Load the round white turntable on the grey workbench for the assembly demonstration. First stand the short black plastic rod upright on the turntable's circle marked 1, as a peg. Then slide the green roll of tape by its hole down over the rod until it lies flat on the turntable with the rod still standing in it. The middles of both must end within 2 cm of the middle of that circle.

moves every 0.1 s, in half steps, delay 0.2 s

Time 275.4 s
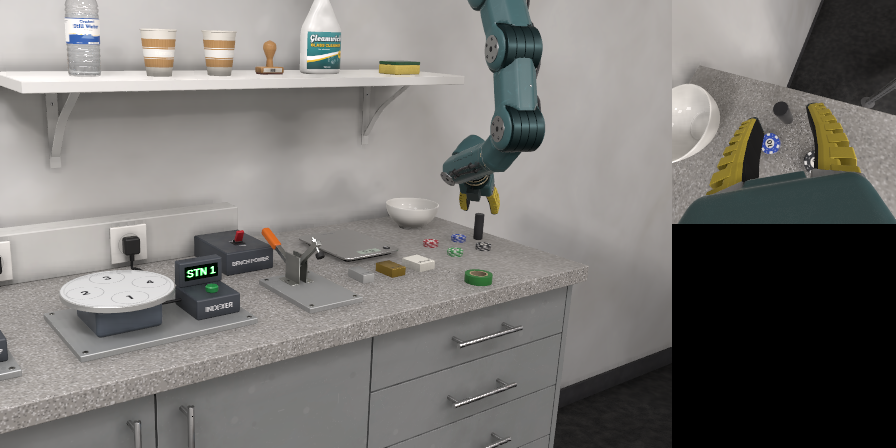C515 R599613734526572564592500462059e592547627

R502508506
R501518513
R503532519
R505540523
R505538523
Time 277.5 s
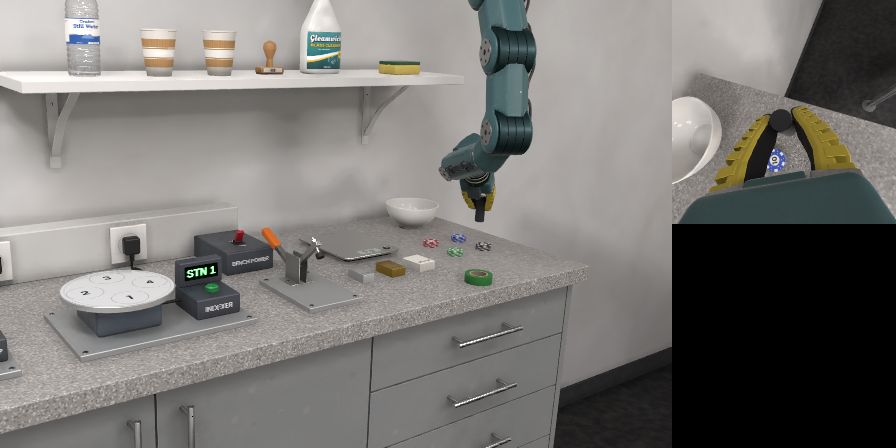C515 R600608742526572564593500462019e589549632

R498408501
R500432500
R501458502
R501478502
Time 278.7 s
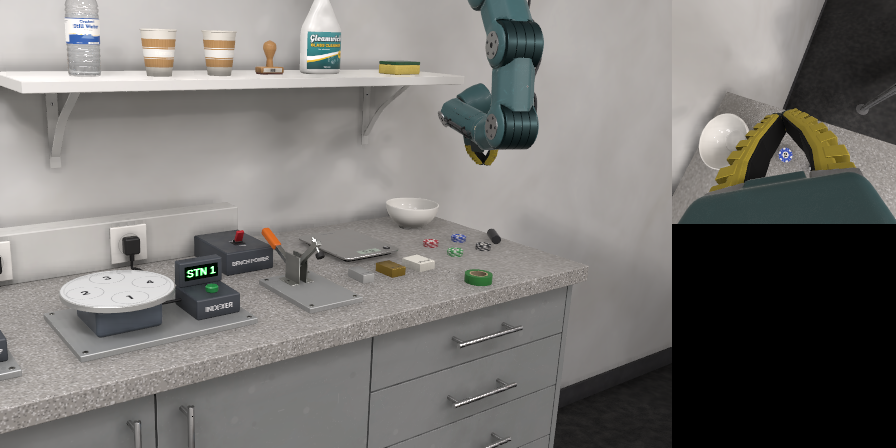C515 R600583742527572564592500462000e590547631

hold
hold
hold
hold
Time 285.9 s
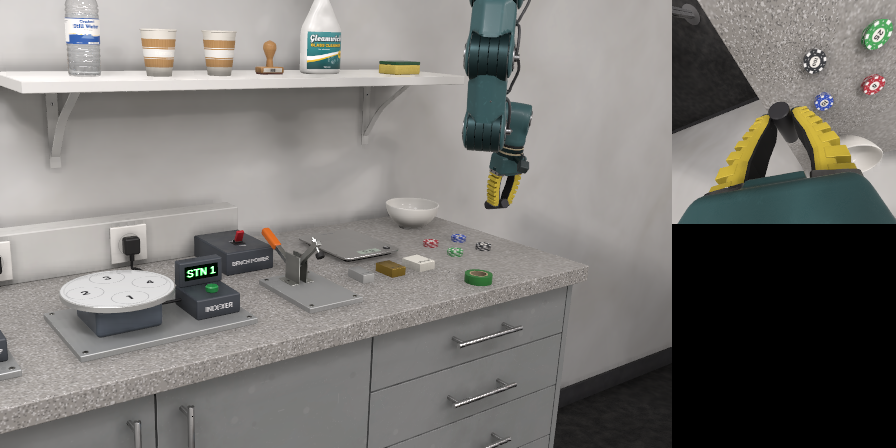C515 R610608731494599511416501446020e582552657

R493478497483458485500
R492480495484458482500
R492480498486458481500
R492480498487458480500
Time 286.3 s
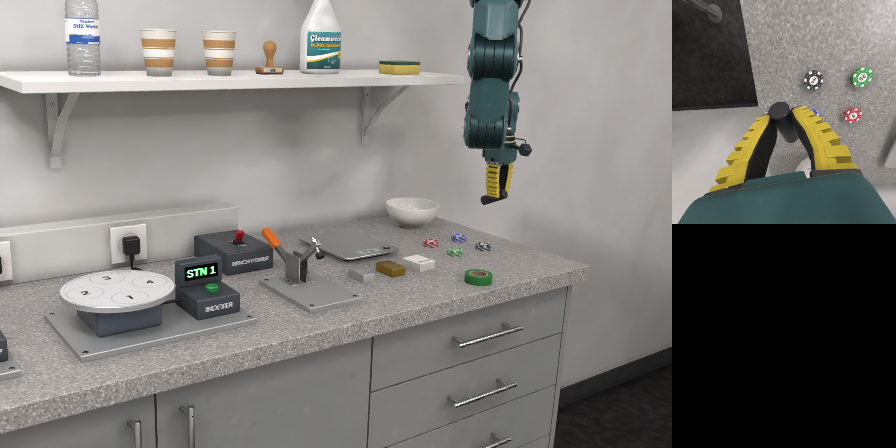C515 R608602730504600497438500421020e583551661

R492482498489458479500
R493482497491458478500
R493482500493458478500
R492484498495458477500
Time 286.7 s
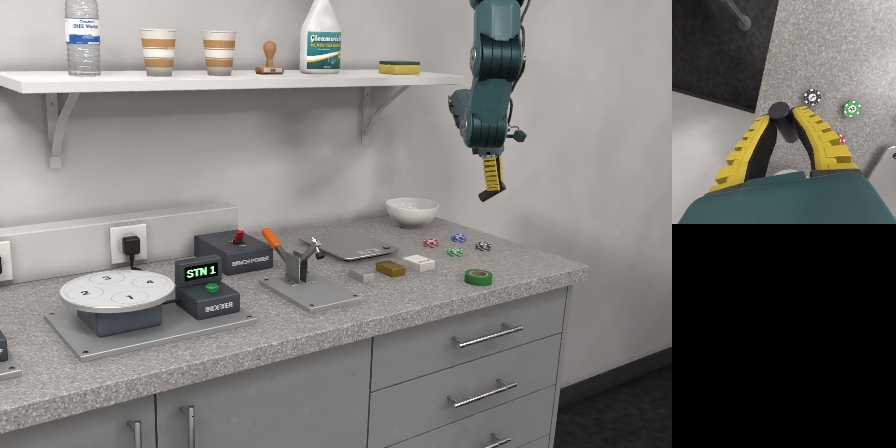C515 R606598730522597492467500406020e583551661

R492486498497458476500
R491484501499458477500
R491484501502458477500
R491486501502458477500
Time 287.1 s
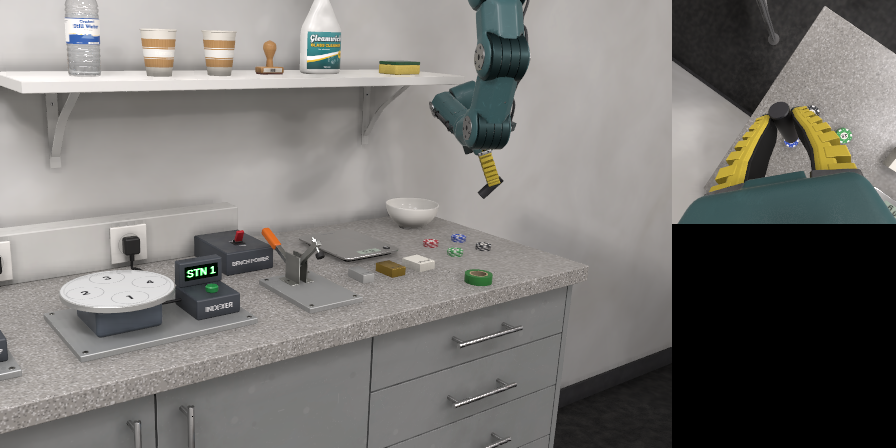C515 R604594730543590501503500400020e584551656

R491488501504458476500
R491486501507458477500
R490486499511458479500
R489488502513458480500
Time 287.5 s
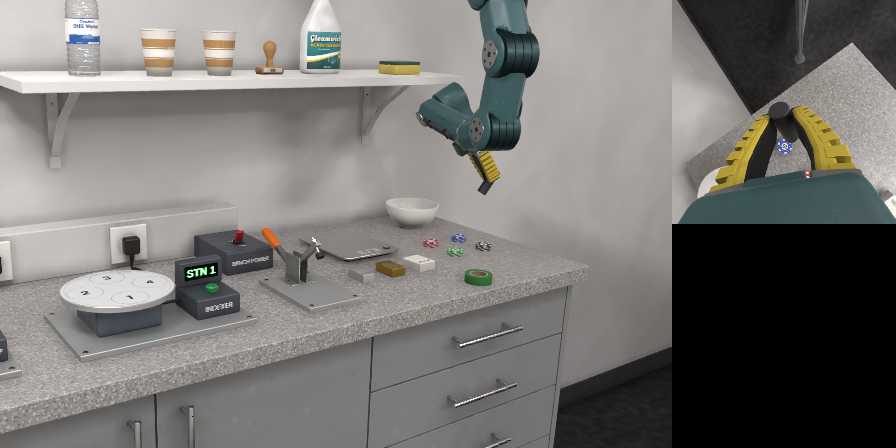C515 R602591730555581520535499406020e588550647

R489488502513458480500
R489488502513458480500
R489488502514458481500
R488488500518458484500
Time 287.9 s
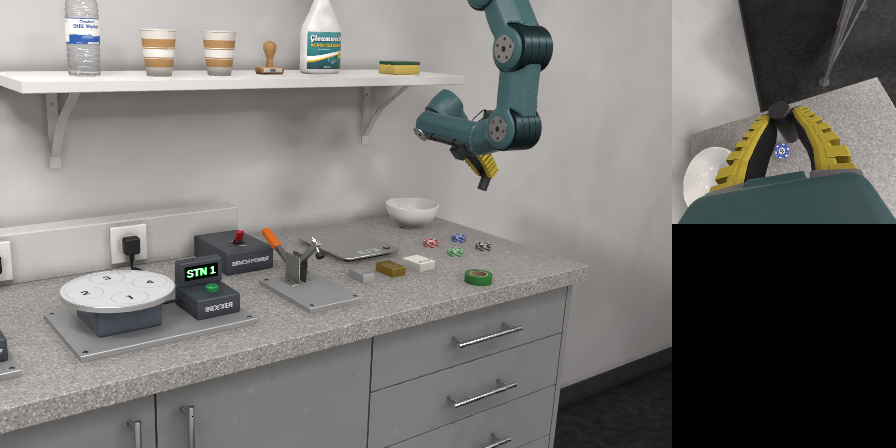C515 R600588730557570542560500420020e597547637

R488488500521458484500
R489488502522458486500
R489488502521458489500
R488490500518462491500
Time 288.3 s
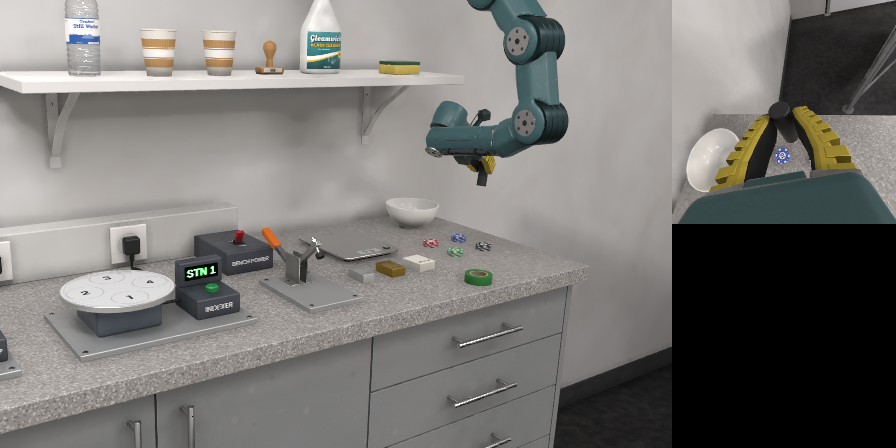C515 R597585731546554571584500446020e606542627

R490494499515472493500
R494496499511482498500
hold
R500500500502498499500
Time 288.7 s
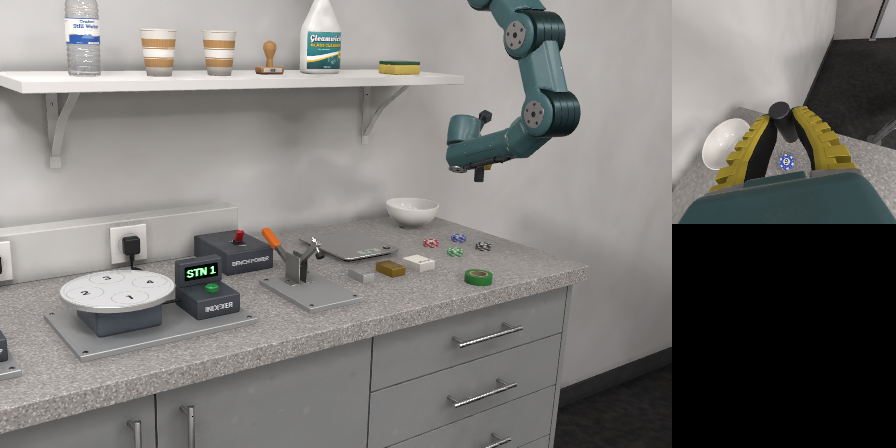C515 R595583731531543585594500466020e603538616

hold
R500500500
hold
hold
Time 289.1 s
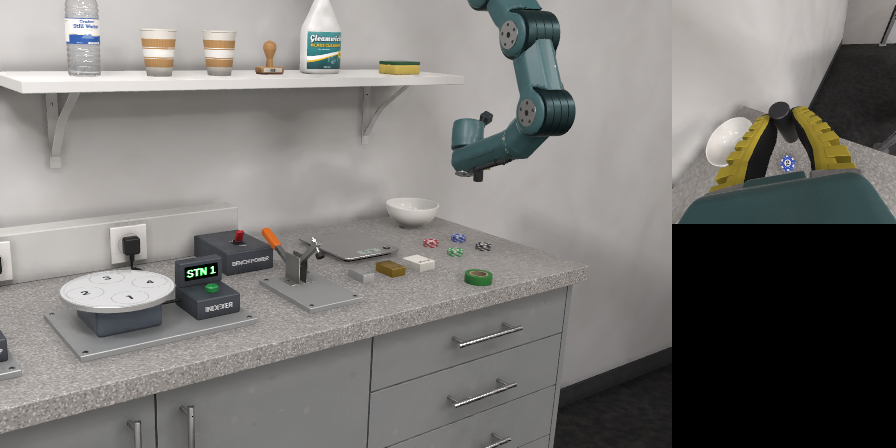C515 R595583731530542585594499467020e602537616

B500503505
B500509513
B500516523
B500522532
B501528540
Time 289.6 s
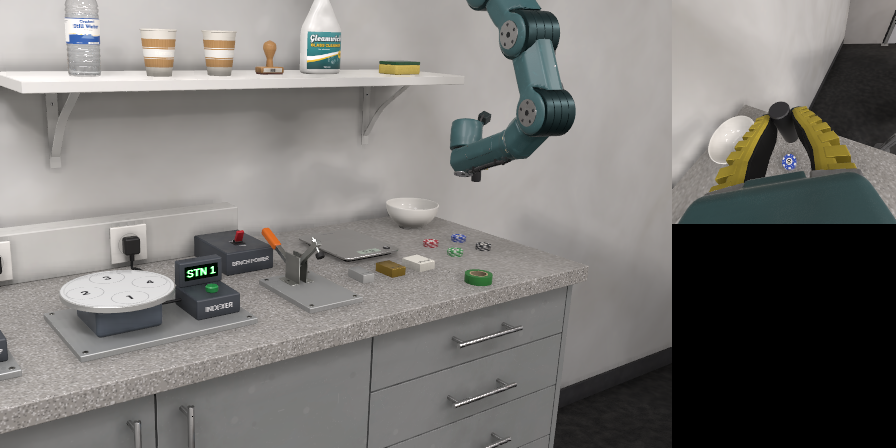C515 R591583730528542586595499469020e601537614

B502534548
B504540555
B506545561
B508549567
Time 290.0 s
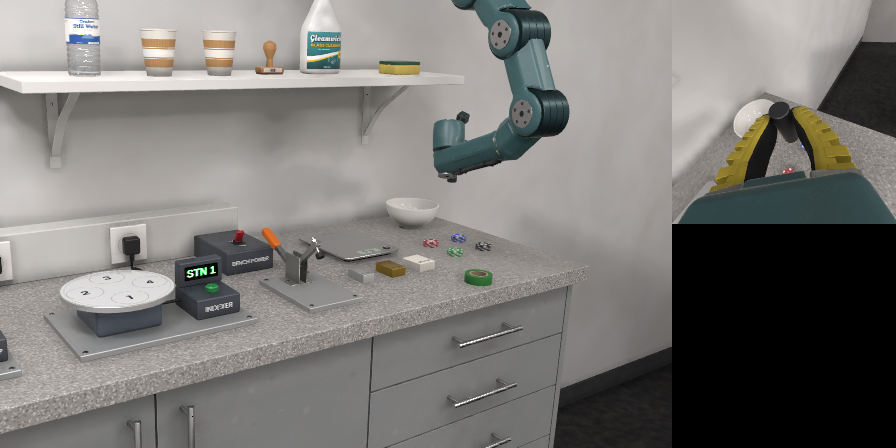C515 R570583722517543589598499482020e595537610

B512553572
B517555575
B520556578
B523557579
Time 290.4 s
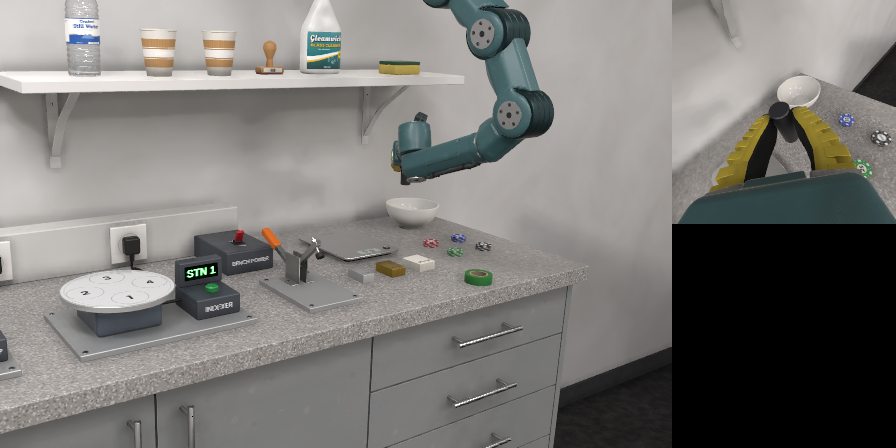C515 R537583708497543590600499503020e583537603

B527556579
B531553578
B533548577
B533544574
